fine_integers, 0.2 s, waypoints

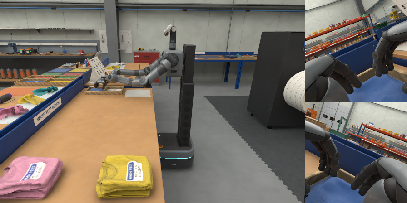R 786 -72 71, 29 40 -87, 90 20 39, 42, tips 17 17 123, 26 75 125, 6 76 124, -15 76 121. L 782 11 72, 33 -37 -87, -91 10 -39, 42, tips 17 -18 123, 26 -76 125, 6 -76 124, -15 -76 121. Base. Camera 231 1873 606, 0 -94 -35, -100 -1 1
78591,-7221,7104,-18167,-24227,-8073,4165,1654,1746,12317,2612,7545,12499,560,7577,12443,-1514,7561,12128,78157,1067,7201,-19314,23200,-8057,4169,1665,-1760,12337,2615,-7559,12456,560,-7600,12428,-1518,-7595,12083,0,0,0

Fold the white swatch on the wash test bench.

78003,-7253,7277,-18162,-24192,-7997,4271,1651,1752,12318,2593,7540,12501,560,7583,12439,-1487,7583,12131,77571,1035,7375,-19259,23202,-8111,4247,1678,-1770,12339,2577,-7556,12458,560,-7672,12432,-1472,-7605,12078,-32,0,6
